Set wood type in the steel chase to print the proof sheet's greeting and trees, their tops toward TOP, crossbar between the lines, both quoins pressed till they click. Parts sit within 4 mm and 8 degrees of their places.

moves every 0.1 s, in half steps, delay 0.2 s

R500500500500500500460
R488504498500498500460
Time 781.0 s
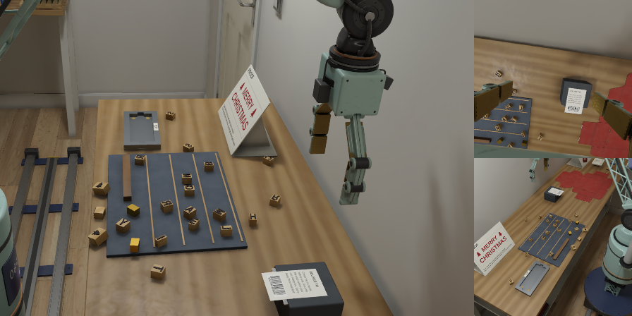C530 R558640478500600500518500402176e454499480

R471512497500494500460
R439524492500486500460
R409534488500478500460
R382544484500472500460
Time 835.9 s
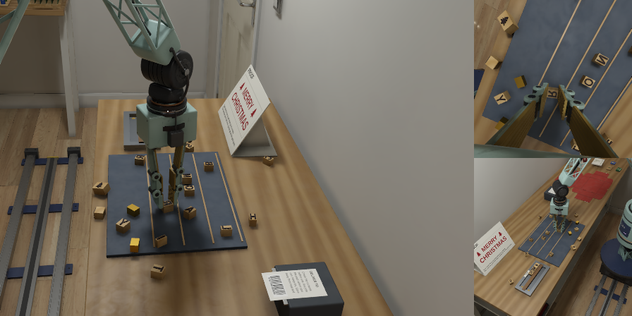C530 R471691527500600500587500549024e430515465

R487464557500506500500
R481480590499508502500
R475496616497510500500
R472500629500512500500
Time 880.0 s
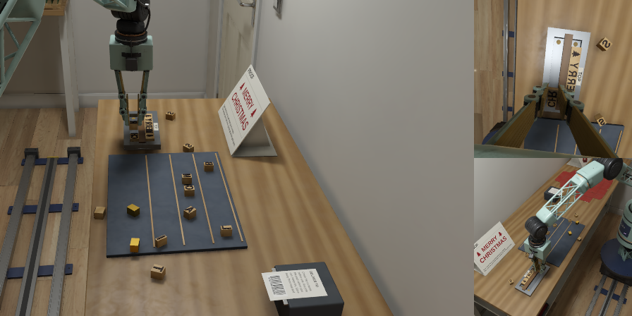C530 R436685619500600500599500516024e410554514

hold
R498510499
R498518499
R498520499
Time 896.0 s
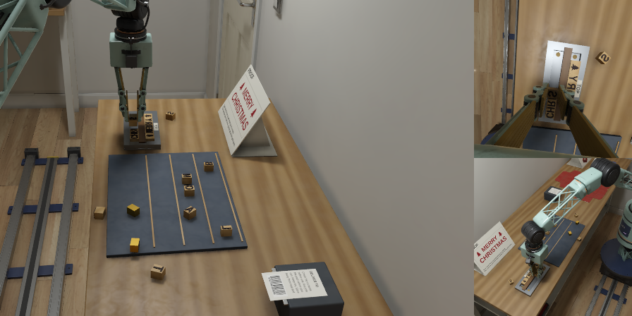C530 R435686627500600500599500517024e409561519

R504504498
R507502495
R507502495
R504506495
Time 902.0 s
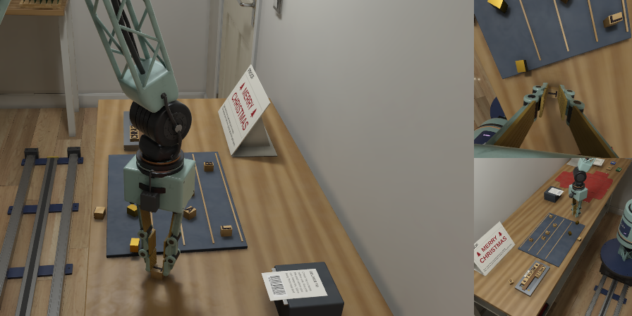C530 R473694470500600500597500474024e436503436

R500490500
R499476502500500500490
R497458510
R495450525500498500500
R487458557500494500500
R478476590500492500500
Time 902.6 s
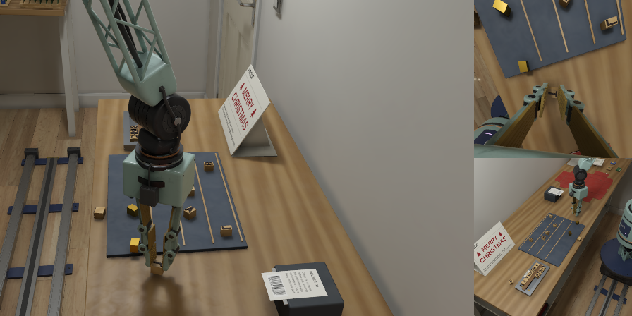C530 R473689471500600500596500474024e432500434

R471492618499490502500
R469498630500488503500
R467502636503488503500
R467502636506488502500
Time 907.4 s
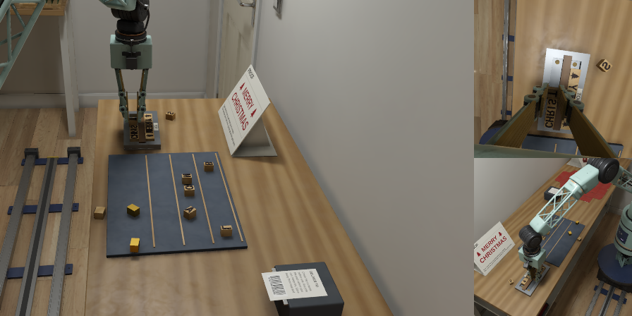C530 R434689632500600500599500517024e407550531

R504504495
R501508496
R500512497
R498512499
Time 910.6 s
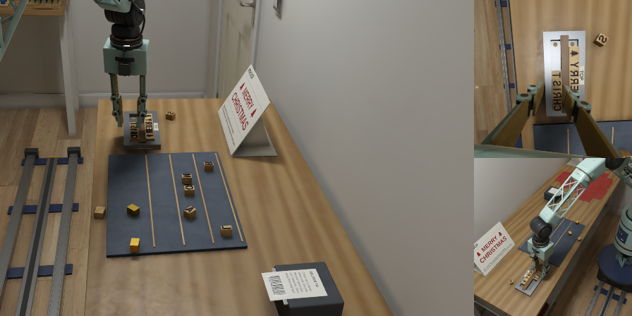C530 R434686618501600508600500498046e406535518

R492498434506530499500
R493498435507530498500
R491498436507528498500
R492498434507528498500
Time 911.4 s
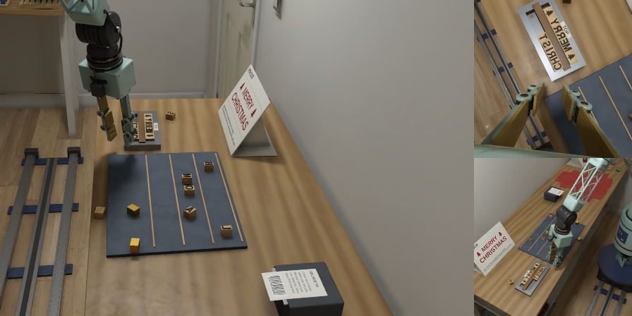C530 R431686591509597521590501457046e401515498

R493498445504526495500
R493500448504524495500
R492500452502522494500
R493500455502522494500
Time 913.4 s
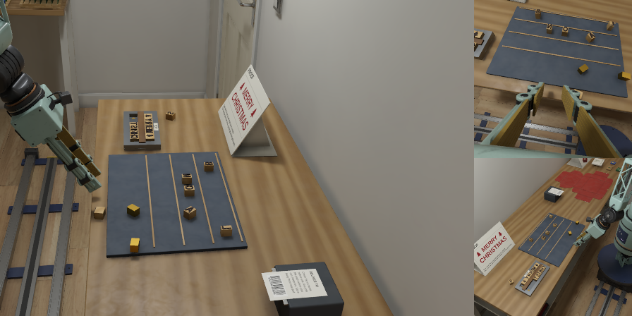C530 R423685533551585512520502402046e377502482

R492508450496526492500
R495510462495520493500
R498512477495512496500
R499510492
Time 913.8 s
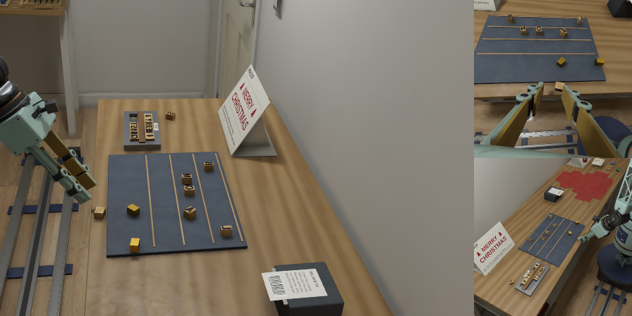C530 R421685521558582501500502400046e373504484

hold
R498502499
hold
R500500500
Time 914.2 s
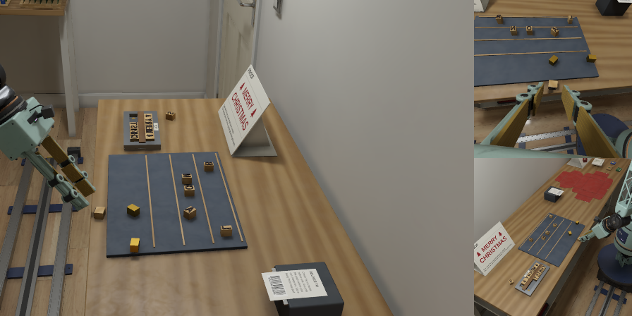C530 R421687519559581497495500400046e372506487

R504500501501500506500
R508502499501498514500
R513502497500496518500
R513504497502494520492
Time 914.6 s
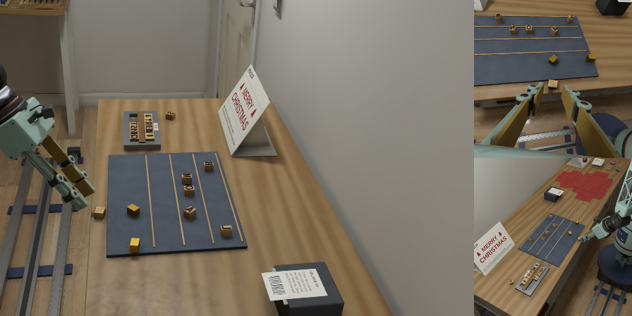C530 R421687518558581497495500400046e372505487

R513512500501496514500
R516520500501498508500
R513526500
R514526499
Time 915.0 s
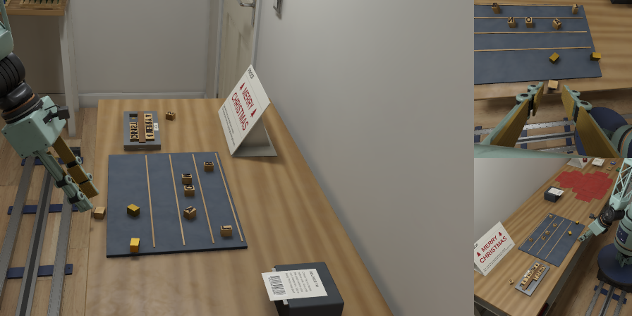C530 R424688518548588499498500400045e380502482

R511522499
R511518499
R506512499
R503506500501500498480
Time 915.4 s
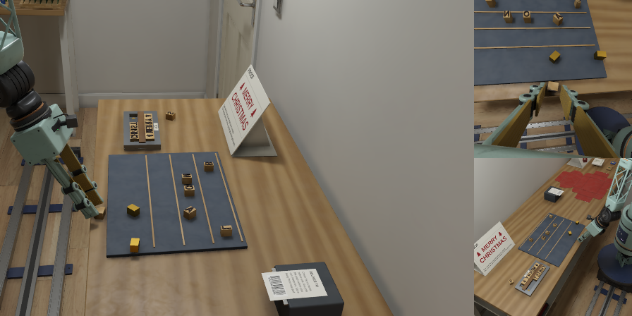C530 R427694518547588499498500400038e383505487

R502504501
hold
R500502500
hold
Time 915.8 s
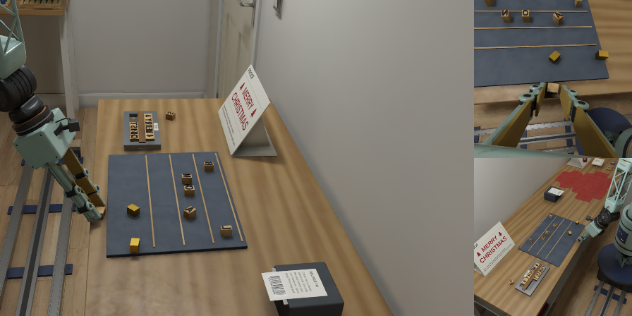C530 R428695518547588499498500400037e384507489

hold
hold
R500500500500500500490
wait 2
R500488500
R502474501499500502500
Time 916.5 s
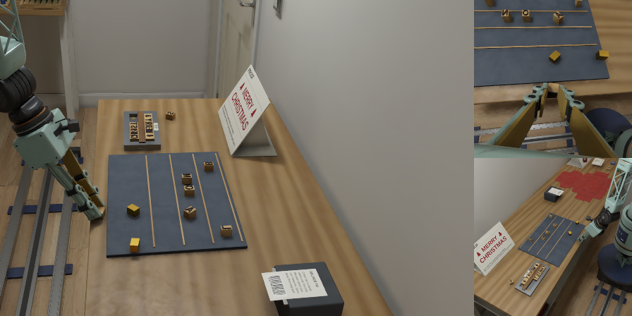C530 R427696518547588499498500400024e384507489

R504456508499502504500
R509450523501506508500
R517458539500512516500
R526476557501516521500
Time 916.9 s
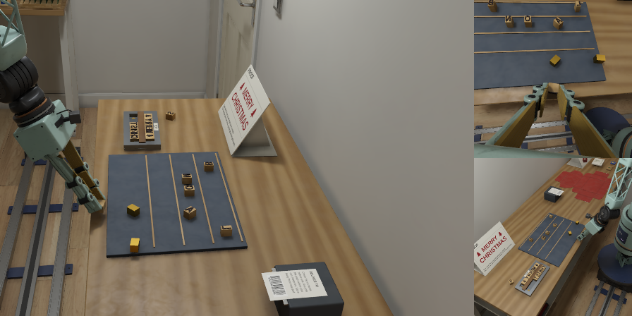C530 R428689519546589499497500400024e384503483

R529490565503518525500
R531494569504518527500
R533496571509518528500
R533498573510520529500
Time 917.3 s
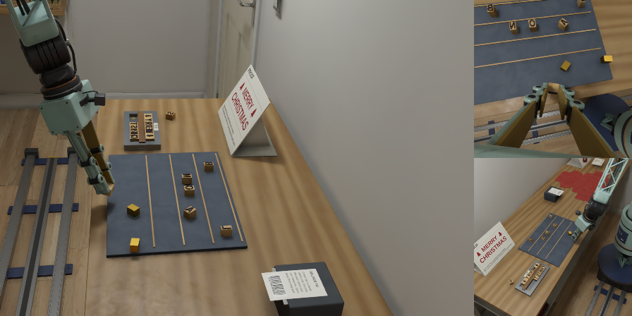C530 R433684531531595494485499401024e391501478

R533498576513522529500
R537500582514522530500
R539500586515522533500
R542500594518526535500
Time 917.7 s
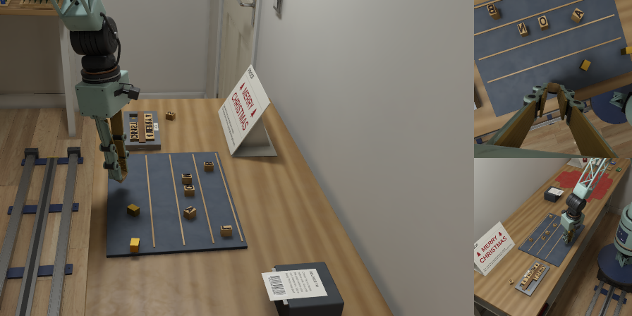C530 R439684546510599496470499405024e403505482

R546500602522530539500
R548502606526532541500
R548504609528532541500
R548504609532532539500
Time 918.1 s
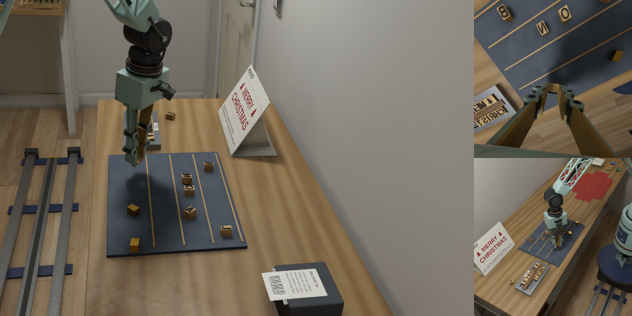C530 R448683566485599506453498412024e418514488

R547504608537534537500
R547504608539536534500
R545506609539536534500
R544506605542536531500
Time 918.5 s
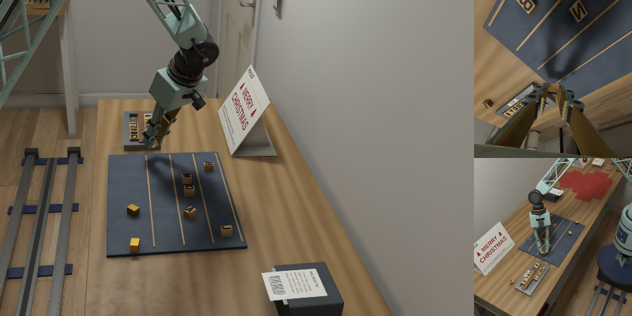C530 R457683589464589529435498424024e436526494

R544508605543536530500
R541506605545536527500
R539510601544534525500
R531518582539530519500
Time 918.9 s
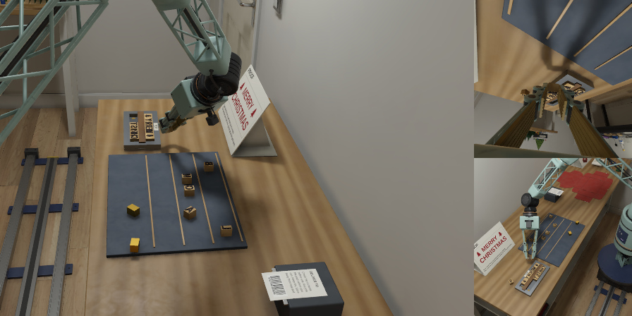C530 R466684612457569558419499441024e450538499

R522528559530524514500
R509538530518516507500
R501546511507508503500
R496542499
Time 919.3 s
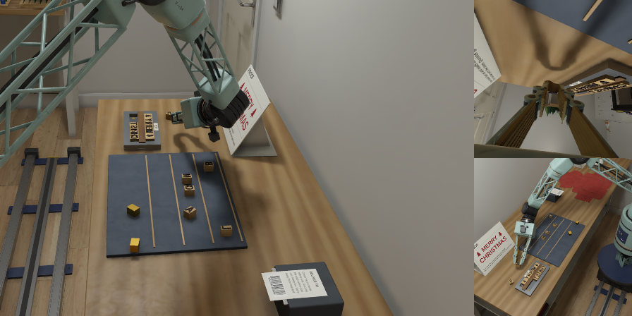C530 R472688628461549578410500456024e458552506

R496534499
R497522497
R497512500
hold
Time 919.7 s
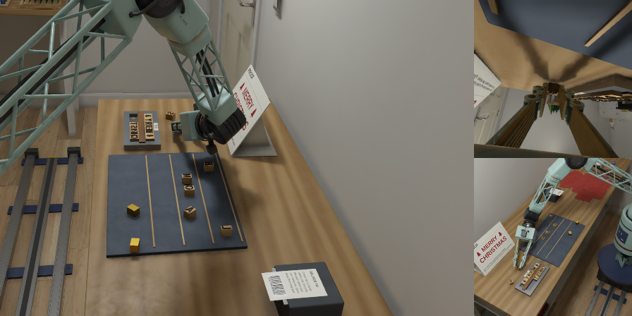C530 R472695628462547580409500457024e461558509

hold
hold
hold
R500500500500500500518
hold
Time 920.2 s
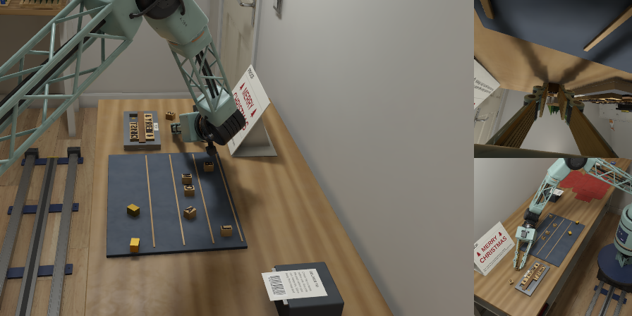C530 R472696628462547580410500457024e461559510

hold
hold
hold
hold
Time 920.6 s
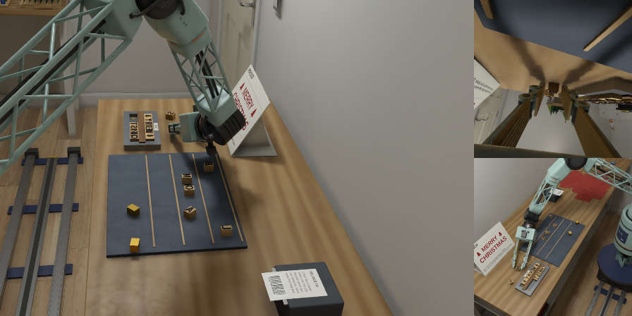C530 R472696628462547580410500457042e461559510

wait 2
R500490500
R500476500
R500458500497500497500
R500452500491500495506
R496460502478498490500
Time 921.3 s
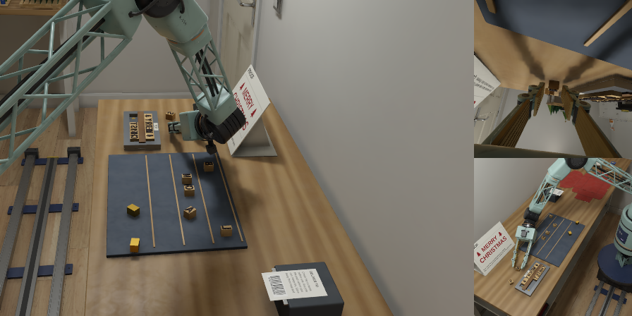C530 R472694628462547580409500457043e461557509

R495476506467498486500
R495488509463500483500
R499496507461502481497
R497498507463502483500
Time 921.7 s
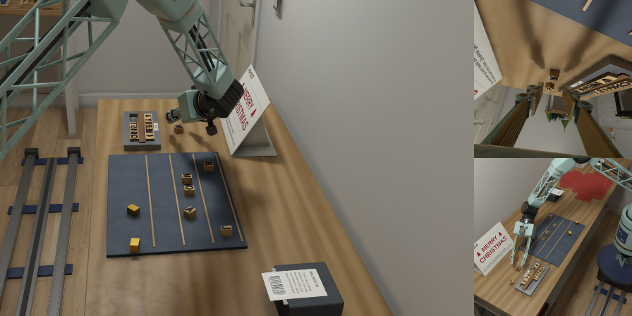C530 R471686629465559573410499457049e453548506

R498498509464500481500
R498502509465500482500
R495500509465500482500
R495502509464502481500
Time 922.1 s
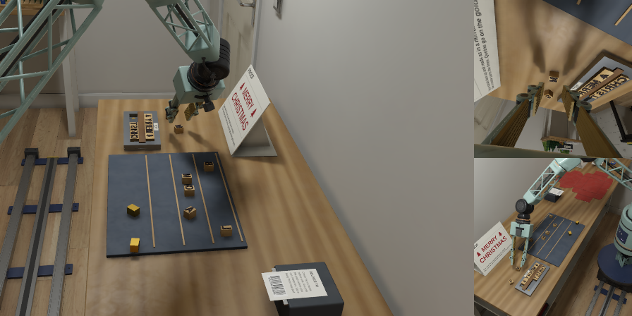C530 R471686630473579555410499457046e444543509

R495504509464502481500
R497504510460500480500
R496506512456500477500
R494508513456500477500
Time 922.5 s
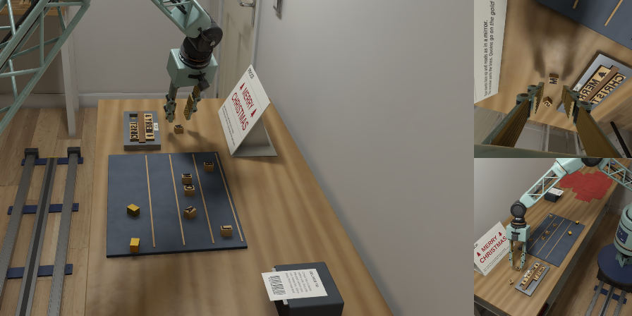C530 R470685632482592535410499457046e436545515

R497514510461502478500
R501516506471502484500
R497514503483500489500
R500508500
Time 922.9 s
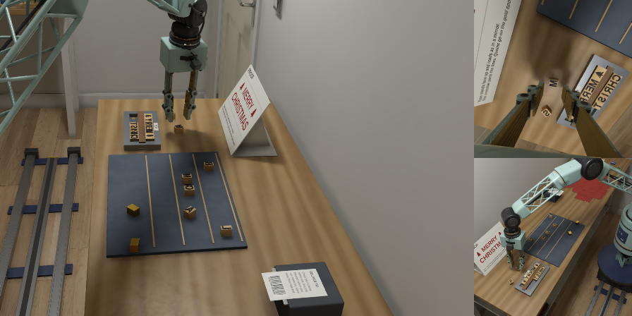C530 R469686634495600508410499457046e429557528

R498506499497500497500
R501502498
hold
hold
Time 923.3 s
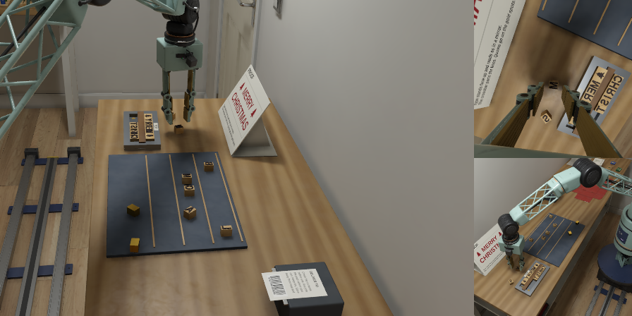C530 R469688635500600500410500457046e427562533

hold
R500512500500500500491
R501524498
R500528500500498500500
R500520500
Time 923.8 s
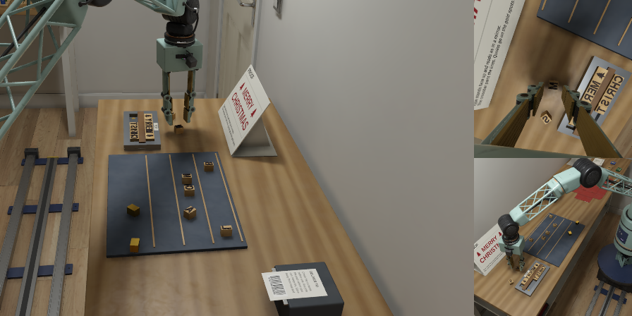C530 R469690635500600500409500457046e427562533

R500510500
R501508498500500500481
hold
R500504500
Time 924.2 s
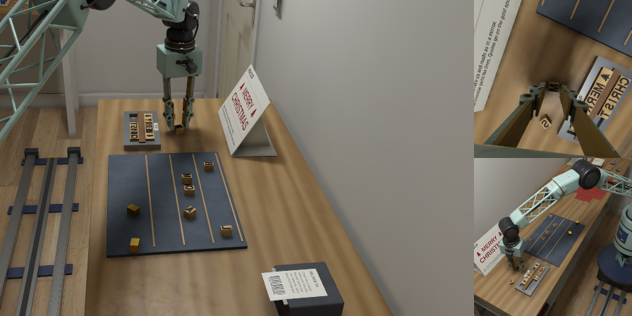C530 R469693635500600500410500457033e427564534

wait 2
R500492500
R498480499500500500490
R493460499500502500500
R483448502500504500500
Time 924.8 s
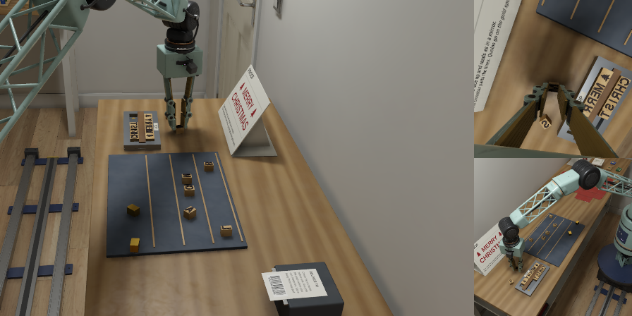C530 R469693635500600500410500457024e427564534

R453454503500510500500
R422470507500516500500
R394488509498522499500
R382494509497526500500
